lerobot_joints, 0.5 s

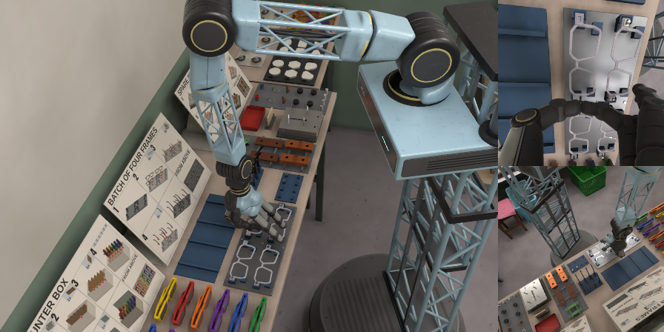R joints 4 72 -2 116 -58 -4 -104, 505 -36 53, -9 3 -100, -92 38 10, 0, tips 0 -12 158, 30 99 175, 0 8 160, -30 108 170. Torso joints 856. Camera 532 1026 1390, -3 -71 -71, -99 11 -7
{"j1.pos": 3.6, "j2.pos": 71.7, "j3.pos": -1.8, "j4.pos": 115.6, "j5.pos": -58.3, "j6.pos": -3.7, "j7.pos": -103.7, "grip.pos": 0, "thumb_x.pos": 0.0, "thumb_y.pos": -11.7, "thumb_z.pos": 157.6, "index_x.pos": 30.3, "index_y.pos": 98.6, "index_z.pos": 175.1, "middle_x.pos": 0.0, "middle_y.pos": 8.0, "middle_z.pos": 160.0, "ring_x.pos": -30.3, "ring_y.pos": 108.3, "ring_z.pos": 170.1, "t1.pos": 855.7}

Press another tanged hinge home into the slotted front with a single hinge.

{"j1.pos": 2.6, "j2.pos": 73.2, "j3.pos": 1.3, "j4.pos": 112.4, "j5.pos": -57.8, "j6.pos": -0.7, "j7.pos": -102.0, "grip.pos": 0, "thumb_x.pos": 0.0, "thumb_y.pos": -9.3, "thumb_z.pos": 155.9, "index_x.pos": 30.3, "index_y.pos": 99.4, "index_z.pos": 174.7, "middle_x.pos": 0.0, "middle_y.pos": 2.6, "middle_z.pos": 157.1, "ring_x.pos": -30.3, "ring_y.pos": 108.1, "ring_z.pos": 170.2, "t1.pos": 855.7}
